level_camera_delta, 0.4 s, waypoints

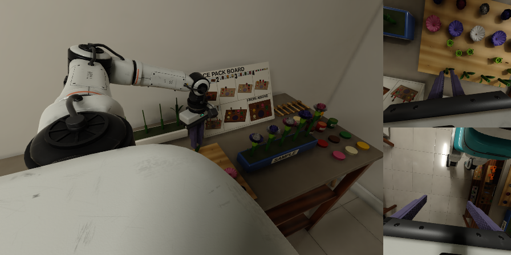R 305 231 -149, 0 100 0, -36 0 93, 128. L 20 524 547, 0 100 0, -74 0 -67, 20. Base. Head 69 39. Camera 603, 0 63 78, 100 0 0

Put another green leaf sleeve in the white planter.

R500499499 L500514500500500500500 B500500500
